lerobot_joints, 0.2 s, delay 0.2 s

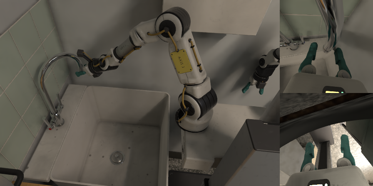R joints 12 29 13 126 -14 26 12, 385 -178 936, 0 0 -100, 0 -100 0, 72. L joints 48 24 -22 115 -21 -16 28, 267 670 1091, 32 76 -56, 92 -39 0, 46. Torso joints 725. Camera -445 325 1718, 69 8 -72, 12 -99 1
{"right_j1.pos": 11.9, "right_j2.pos": 28.7, "right_j3.pos": 12.6, "right_j4.pos": 126.3, "right_j5.pos": -13.9, "right_j6.pos": 26.3, "right_j7.pos": 11.7, "right_grip.pos": 100, "left_j1.pos": 47.5, "left_j2.pos": 24.5, "left_j3.pos": -22.2, "left_j4.pos": 115.3, "left_j5.pos": -21.4, "left_j6.pos": -15.6, "left_j7.pos": 27.9, "left_grip.pos": 64, "t1.pos": 725.0}

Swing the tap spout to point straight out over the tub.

{"right_j1.pos": 11.9, "right_j2.pos": 28.6, "right_j3.pos": 12.6, "right_j4.pos": 126.4, "right_j5.pos": -13.9, "right_j6.pos": 26.3, "right_j7.pos": 11.7, "right_grip.pos": 100, "left_j1.pos": 50.9, "left_j2.pos": 27.0, "left_j3.pos": -19.0, "left_j4.pos": 109.9, "left_j5.pos": -24.2, "left_j6.pos": -13.3, "left_j7.pos": 30.6, "left_grip.pos": 63, "t1.pos": 725.1}
